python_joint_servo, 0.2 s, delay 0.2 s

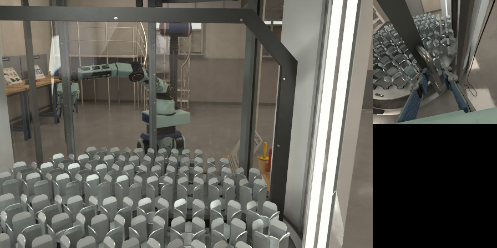R joints 56 61 -57 52 -77 -73 -85, 378 -731 465, 75 -34 -57, -41 -91 1, 34. Torso joints 459. Base. Camera 1937 -1072 779, -81 53 -23, 54 84 2
arm.servo_j([0.977, 1.071, -0.992, 0.908, -1.347, -1.281, -1.484])
arm.gripper.move(0.034)
torso.move(0.459)
base.move(0.000, 0.000, 0.000)

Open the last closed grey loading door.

arm.servo_j([0.952, 0.981, -1.021, 1.069, -1.386, -1.349, -1.559])
